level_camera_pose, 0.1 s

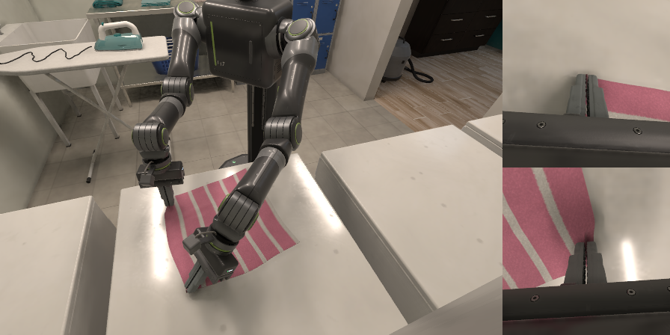R -237 568 425, 2 98 -18, -99 -1 -14, 2. L -131 566 194, -51 76 -40, -62 1 79, 2. Camera 595, 0 71 70, 100 0 0
R441642356502598482401499486002 L467642298449576460438501579002

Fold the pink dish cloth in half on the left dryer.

R441643356502599483401500486001 L468643299450577461438500579002
